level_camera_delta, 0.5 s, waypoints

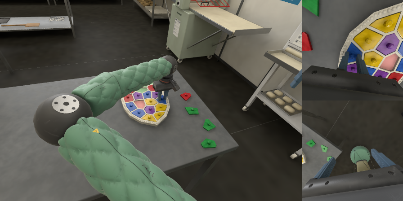R 598 308 428, 0 100 0, 96 0 -28, 110. L 107 587 632, 0 100 0, -94 0 -34, 23. Base. Camera 615, 5 69 72, 100 -8 0

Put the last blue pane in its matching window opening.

R500500500500500500500 L508475490500500500508 B500500500
